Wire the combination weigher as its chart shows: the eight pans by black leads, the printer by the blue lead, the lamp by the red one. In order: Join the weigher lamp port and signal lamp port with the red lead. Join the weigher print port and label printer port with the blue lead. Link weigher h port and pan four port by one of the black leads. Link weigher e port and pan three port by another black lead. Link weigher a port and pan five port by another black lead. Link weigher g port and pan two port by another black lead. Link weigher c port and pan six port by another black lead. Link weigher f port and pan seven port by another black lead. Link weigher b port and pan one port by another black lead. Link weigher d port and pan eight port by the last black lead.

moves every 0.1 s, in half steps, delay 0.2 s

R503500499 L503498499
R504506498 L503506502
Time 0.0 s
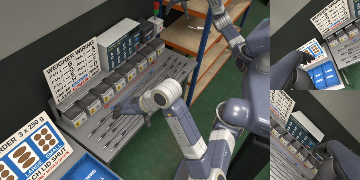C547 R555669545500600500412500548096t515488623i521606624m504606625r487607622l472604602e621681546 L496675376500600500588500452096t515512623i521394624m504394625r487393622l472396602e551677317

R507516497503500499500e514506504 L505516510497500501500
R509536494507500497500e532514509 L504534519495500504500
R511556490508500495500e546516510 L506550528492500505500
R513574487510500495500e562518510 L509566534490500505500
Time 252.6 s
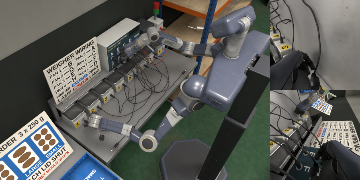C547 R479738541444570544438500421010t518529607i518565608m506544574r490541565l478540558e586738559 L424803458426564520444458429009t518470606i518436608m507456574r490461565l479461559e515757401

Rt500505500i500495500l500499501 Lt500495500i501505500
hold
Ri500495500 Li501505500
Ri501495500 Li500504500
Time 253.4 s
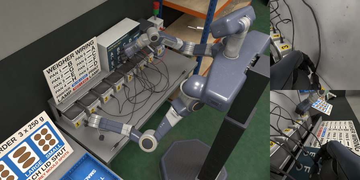C547 R479738541444571544438500421001t518535607i519557608m506544574r490541566l479539560e586738559 L424803459426564520444458429000t518465606i518443608m507456574r490460566l479461560e515757401

Rt501505496i501494496m500500497r500500497l501500498 Lt501494496i502509495m500500497r500500497l500500497
Rt501506496i502491496 Lt501490494i502512493l501500497
R501498503t501505497m500500497r500500497l501501497 L501498503t501495497i501507497m500500497r500500497
R497498505t500504498i500494498m500500497r500500497l501500497 L497496505t500497499i499504499m500500497r500500497l501499498e489488503
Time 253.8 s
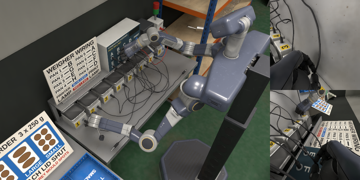C547 R479738541444571544438500421000t518536605i519555607m506544572r490541565l479539559e586738559 L424803459426564520444458429000t518463605i520446607m507456572r490460564l478461558e515757401

R494496510t500501500i499498499m500500497r500500497 L493494507t499500500i497501500m500500497l500500498
R490498512m500500497r500500497l500500498 L489494510i499501500m500500497r500500497l500500498
R488498516m500500497r500501498 L485494512r500499498l500499498
R487498518m500500499l500501499 L484494514l500499499
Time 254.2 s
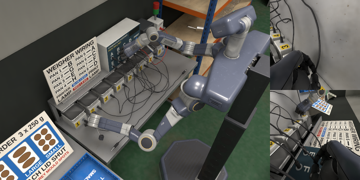C547 R478738542444571544438500421000t518536605i519554607m506544569r490540561l480539555e585738558 L423803459426565520444458429000t518463605i519446607m507456568r490460561l479460555e514755401

R486498519i500498500m500500501r500501500l500501500 L483494515t500500501i500501500m500500501r500499501l500500501
R482498522t499501501i500499500m500500502r500500502l500500501 L478494517
R482498524m500500502 L475492517t499499501i500502500m500500502
R485498524l500500501 L477492514t499498501m499500500
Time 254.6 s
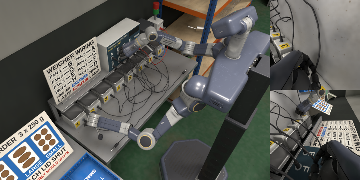C547 R477738542444571543439500421000t519536605i519554607m506544568r490541560l479540554e584737558 L422803460427565520444458429000t518464604i519446606m507456568r490459560l478460554e512754403

R489496521i500498500 L484490511t499497500i500503500m500500499r500499499l500500499
R491494518 L488490511m500500497r500499498l500499498
R489494517t498503500i500497500m500500499r499500499l500500499 Li500504499r500499497
R488496516m500500498r499500498 L487494513m500499498l500499498
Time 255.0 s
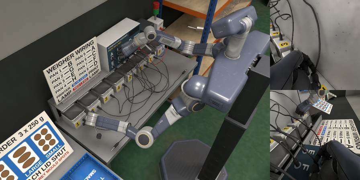C547 R475738544444571543439500421000t519536605i519554607m506544569r490541562l479540556e584736558 L420803461427565520443458429000t518463605i519446607m506456568r490458560l478460555e510753405

Rl500501499
R489498517t498502500 L486494510
R492500516i500498500 L489494507
R499498513m500500501l501500500 L493494503
